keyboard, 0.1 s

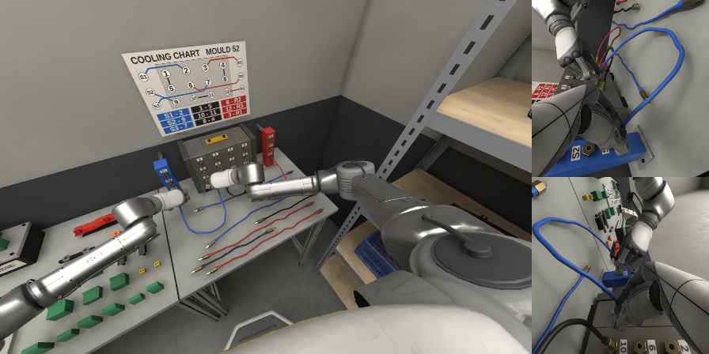R -222 603 524, -40 72 57, -90 -20 -38, 0, tips 18 41 123, 19 62 124, 7 49 69, -11 46 61. L -379 631 453, -35 75 56, -85 0 -52, 0, tips 18 -40 123, 19 -61 124, 7 -48 69, -11 -46 61. Base. Camera 712, 0 73 69, 100 0 0

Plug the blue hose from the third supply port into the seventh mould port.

L> a1 w1
